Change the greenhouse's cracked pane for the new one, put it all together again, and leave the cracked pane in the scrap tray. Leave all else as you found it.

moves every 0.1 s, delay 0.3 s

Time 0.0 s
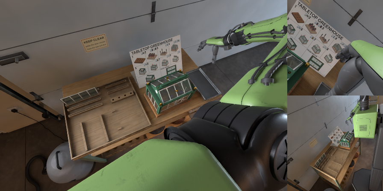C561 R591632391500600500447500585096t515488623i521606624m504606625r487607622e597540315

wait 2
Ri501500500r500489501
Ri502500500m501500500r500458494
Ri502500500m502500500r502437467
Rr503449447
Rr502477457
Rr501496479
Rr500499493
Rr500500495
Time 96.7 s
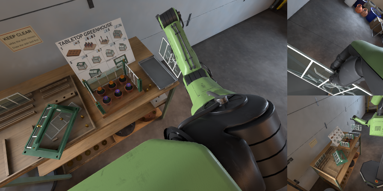C561 R542626393487599496590514541000t515541625i524554626m506554625r490538559e553599319

hold
R502500501
hold
hold
hold
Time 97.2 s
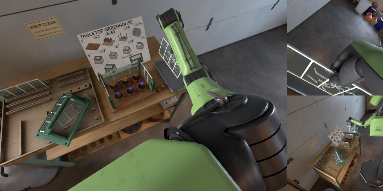C561 R542627393487599496590513541000t515541625i524554626m506554625r490538559e553599319

hold
hold
hold
R500503500e500503500
R500510500e500511500
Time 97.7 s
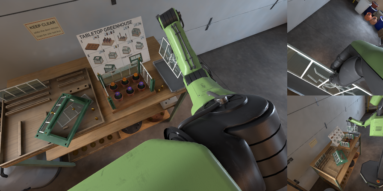C561 R542627393487599496590514541000t515541625i524554626m506554625r490538559e553599319

R500519499e500519500
R500525500e500523499
R500526500e500523499
R499523500e500522499
R499520499e500521500
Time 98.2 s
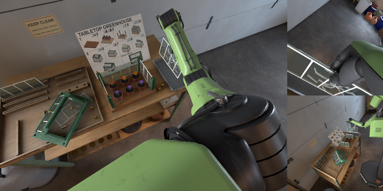C561 R542628393487599496590513541000t515541625i524554626m506554625r490538559e553600319

R500519500e500520501
R500517500e500520501
R500510500e500515502
hold
hold
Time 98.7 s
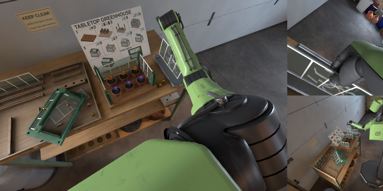C561 R542628393487599496590514541000t515541625i524554626m506554625r490538559e553599319

hold
hold
hold
R496509498499500501500
R492516496
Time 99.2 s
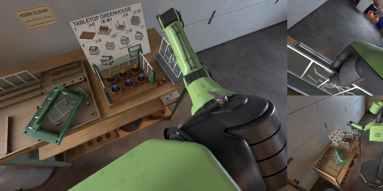C561 R542626393487599496590513541000t515541625i524554626m506554625r490538559e553599319

R491519496499500502500
R493516497
R494514498499500501500
R495512498499500501500
R496507498
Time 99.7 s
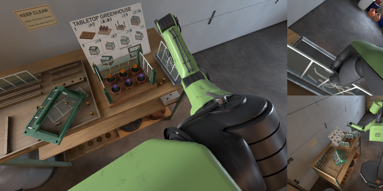C561 R539633392485599495590516541000t515541625i524554626m506554625r490538559e551601318

hold
hold
hold
R501500501499499500500t501506498i499497499m500497499
R502500501499498499500t500499500i500500501m500499500
R503501502t500498500i500502500m500502500
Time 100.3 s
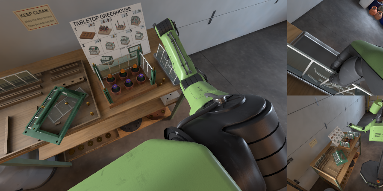C561 R538637391484598494590517541000t515541625i524554626m506554625r490538559e550603316

R504502502t500498500i500503500m500503500
R507504503501500499500t500497500i500505500m500504500
R510506504t500492500i500508500m500508500r500500502
R512508505501500499500t500485499i500514499m500515500r500501504
R512510506500500499500t500479499i500520499m500522500r500501505
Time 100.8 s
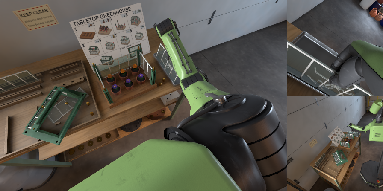C561 R540638392485599493589516542005t515538625i524557626m506557625r490538559e551603317

R512513506501500499500r500501504
R513514506501500499500t500490500i500510500m500508500r500501503
R513516505i500505500r500501502
R512517505
R510518504i500501500
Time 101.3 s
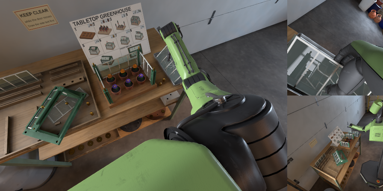C561 R546644395487599494590514542049t515516624i524579625m506580625r490539564e553602317

R508518503i500498500
R506517502
R504516501
R503512501500500500500i500498500
R502507500
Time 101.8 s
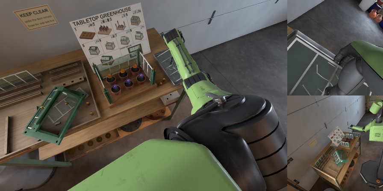C561 R551653397487599494590514542051t515514624i524581625m506580625r490540566e553602317

R501502501500500500500i500497500
R501501500
R501498501
R502496501
R503493501501500499500i499499500
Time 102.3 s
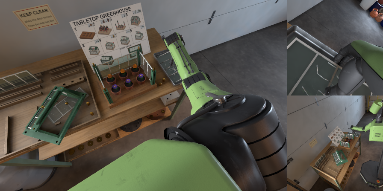C561 R552657398487599494589515542050t515514624i524579626m506580625r490540566e552602317

R504491501
R504489501500500499500
R503488501500500499500
R502492501i501501500
hold
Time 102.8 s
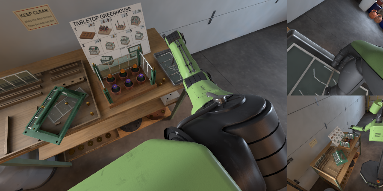C561 R554654399488599494590513542050t515514624i523578626m506580625r490540566e553601318

hold
hold
R500486500501500499500t500508500i500491500m500491500
R500470500501499498500t500512500i500488500m500488500
R502459503502496497500t500512500i500487500m500488500
R504456508503492496500t500510500i500494500m500494500
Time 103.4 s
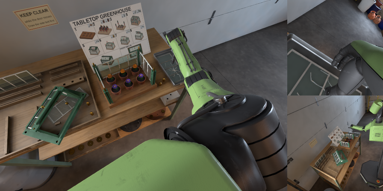C561 R555651399489599494590512542050t515514624i524579626m506579625r490540566e554600318

R507456512503489495500t500503500i500495500m500495500
R508459514504487494500t500503500m500496500
R508463515505486494500t500503499i499496499m500497499
R508467514505486493500t501512497i499493498m500494498r500500498
R507476512503489494500t500502499i500498499m500498499r500500501
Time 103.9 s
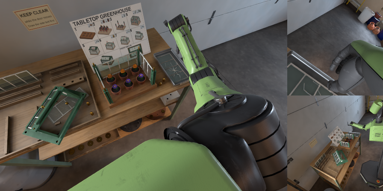C561 R557632402495600498585505552022t515528625i524565626m506566626r490540566e559597320

R505487509502492496500t501506498i500497499m500496499r500500499
R503495505502496498500t500495502i500504501m500502501r500500501
R501498502
hold
R500500500500500500500
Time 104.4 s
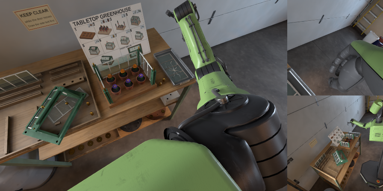C561 R561617410506600505571492570009t515536622i524559624m506560624r490540565e563592321

hold
B500500506
B500500516
B500500529
R498500500 B500500541
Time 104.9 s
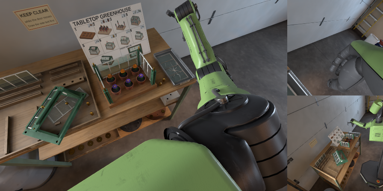C561 R561616410506600506571491570017t515531625i523563625m506562625r490540566e563592321

B500500551
R498500499 B500500560
B500500567
R499499500500499500500 B500500573
R499499500 B500500577
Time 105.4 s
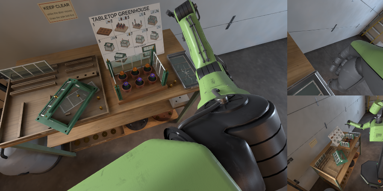C561 R561617410506600506571491570017t515531625i523563625m506562625r490540566e563592321

B500500579
B500500580
B500500579
B500500575
B500500570
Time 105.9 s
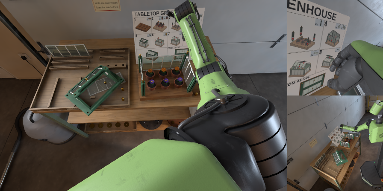C561 R560616410506600506570491570017t515531625i523563625m506562625r490540566e563592321

B500500563
B500500554
R501500500500500500500 B500500545
B500500534
B500500522
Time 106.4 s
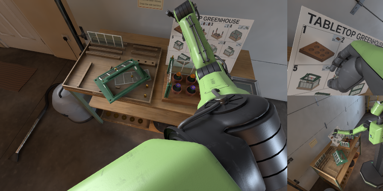C561 R561616410506600506570491570017t515531625i523563625m506562625r490540566e563592321

R501500500 B500500511
R501500499500501500500 B505500509
B516500520
R498501502500500500500 B530501537
R495502504 B541502553
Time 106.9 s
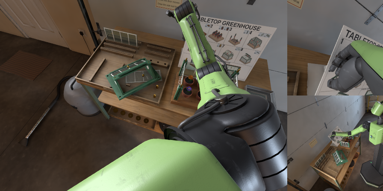C561 R561616410506600506571491570017t515531625i523563625m506562625r490540566e563592322

B549503562
B553503567
R499499499 B553503567
B549503563
B542502555
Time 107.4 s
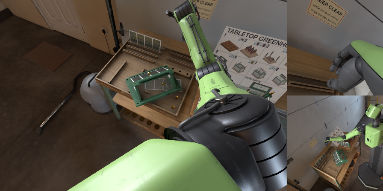C561 R561617410506600506571491570017t515531625i523563625m506562625r490540566e563592321

B533501541
R502498498 B520501524
R503498497
R504498497
hold
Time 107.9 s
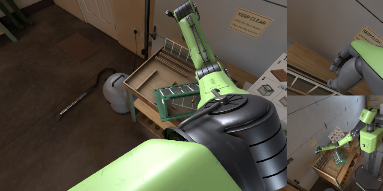C561 R561617409506600506571491570017t515531625i523563625m506562625r490540566e564592320

hold
hold
hold
hold
R501509498500496498500
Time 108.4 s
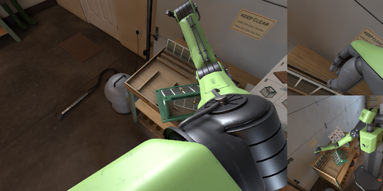C561 R561617410506600506571491570017t515531625i523563625m506562625r490540566e563592321

R500520497500493496500
R500527497500494497500
R500525499500497499500
R500516500
hold
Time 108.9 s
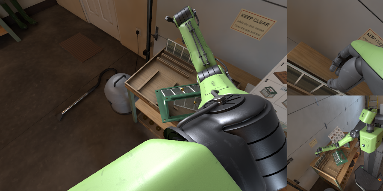C561 R561622409509599507566489574017t515531625i523563625m506562625r490540566e564594319

hold
R500500499500500500500
R500501500
R500507500
R499514500500499501500
R500518500
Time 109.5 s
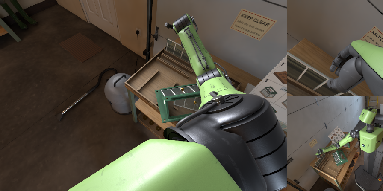C561 R562628409509599507565489575017t515531625i523563625m506562625r490540566e565597317

R500518500500500501500
R500517500500500502500
R500516500
R500510500
hold
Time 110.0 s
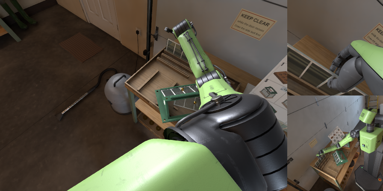C561 R562635409508600506564490576017t515531625i523563625m506562625r490540566e564598316

hold
hold
Rt500506500i500496500m500496500
hold
Rt500506500i500495500m500495500
Rt500506500i500495500m500495500
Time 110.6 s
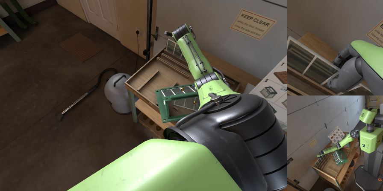C561 R562639409506600506564491576015t515532625i523562625m506562625r490540566e564599315

Rt500505500i500495500m500495500
Rt500505500i500495500m500495500
Rt500502500i500495500m501500500
Rt500505498i500499499m500499499
Rt500510496i499498498m500497498r500500499
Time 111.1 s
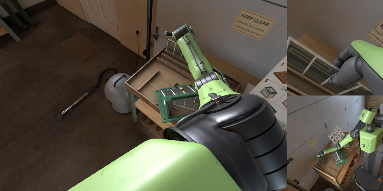C561 R562639409506600506564491576001t515539625i524555626m506555626r490540566e564599315

Rt501514495i499496498m499494497r500500497
Ri499494498
Rr500500497
Rt501511496r500500497
hold
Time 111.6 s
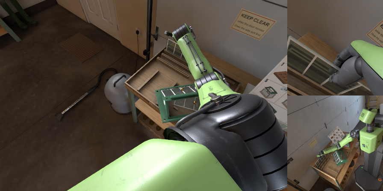C561 R562639409506600506564491576000t515541624i524555625m506555625r490540563e564599315

Rr500500497
Rr500498499
hold
Rr500498499
hold
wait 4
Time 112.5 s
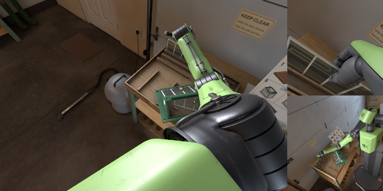C561 R562639409506600506564491576000t515541624i524555625m506555625r490538558e564599315

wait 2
R500489500501500499500
R499478500
R499472500500501498500
R499474499
R500483500500500499500
R500494500
hold
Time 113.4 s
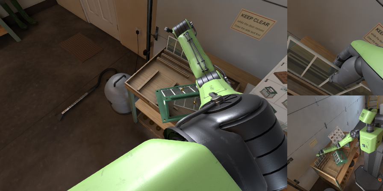C561 R562630409508599507565489576000t515541624i524555625m506555625r490538558e565597317

hold
R500497499
R500491499e500492500
R500483500e500482500
R500476500e500476500
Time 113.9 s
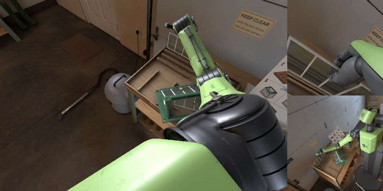C561 R561628409509599507564489576000t515541624i524555625m506555625r490538558e565597317

R500472499e500476501
R500471499e500476501
R500474500e500477501
R500477500e500478500
R500482499e500479499
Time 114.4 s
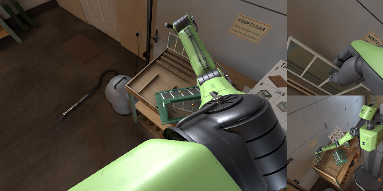C561 R562627409509599507565489576000t515541624i524555625m506555625r490538558e565595317

R500490499e500487499
hold
hold
hold
hold
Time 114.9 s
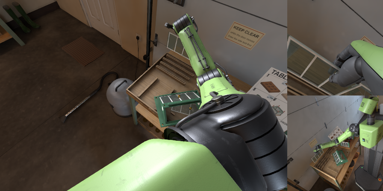C561 R562628409509599507565489576000t515541624i524555625m506555625r490538558e565597317

R486491493499495498500
R472484486498489497500
R461482480497485496500
R455483477496483496500
R452486475495482497500
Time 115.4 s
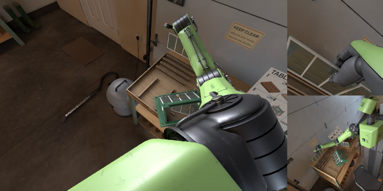C561 R558626407510599507560488579000t515541624i524555625m506555625r490538558e564598316

R451487475495482499500
R450488475496482500500
R450487475496482500500
R450487475496482501500
R450487475497482502500
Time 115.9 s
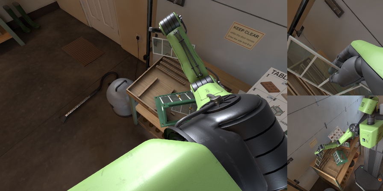C561 R535618394514599504532491594000t515541624i524555625m506555625r490538558e557604313

R450488475497482502500
R450487475498482503500
R450487475498481503500
R451488475499481503500
R452488475500481504500
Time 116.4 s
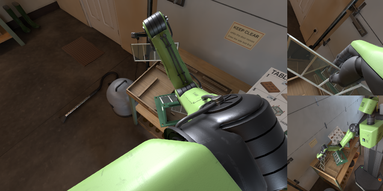C561 R509611381511599503500497600000t515541624i524555625m506555625r490538558e540610311

R453488474500482504500
R453489474501482504500
R455491476502482504500
R462496480502485504500
R471501484501489504500
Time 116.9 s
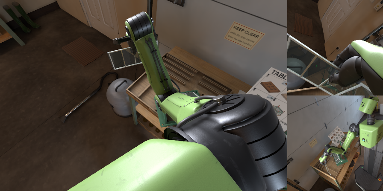C561 R487606368505600505469496595000t515541624i524555625m506555625r490538558e524612306

R484502491501494502500
hold
R499500499
hold
hold
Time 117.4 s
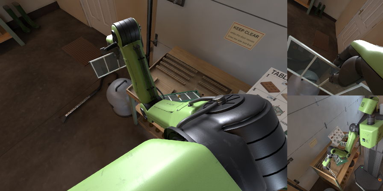C561 R469604359497600509447491585000t515541624i524555625m506555625r490538558e511614299

hold
R499500500500500500500
hold
hold
R500499499
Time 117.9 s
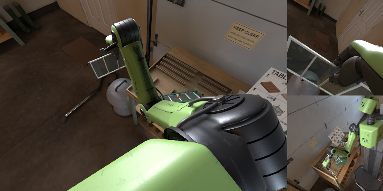C561 R469604359497600508447491585000t515541624i524555625m506555625r490538558e511614298

hold
hold
B499500498
B497500492
B494500483
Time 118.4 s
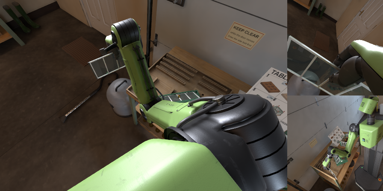C561 R469604359497600508447491585000t515541624i524555625m506555625r490538558e511614298

B491500475
R502499499 B488500468
B485500461
B482501453
B480501446
